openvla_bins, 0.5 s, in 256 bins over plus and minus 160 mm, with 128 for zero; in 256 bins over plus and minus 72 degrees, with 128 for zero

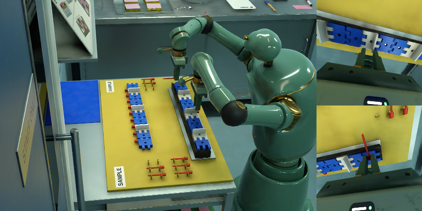R 86 -136 1961, -5 83 55, -16 -55 82, 10. L 167 0 1765, -4 83 56, -15 -56 82, 22. Base. Camera 1083, 4 -83 -56

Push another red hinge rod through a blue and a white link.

213 150 103 128 128 128 0 88 182 46 127 128 128 52 128 128 128
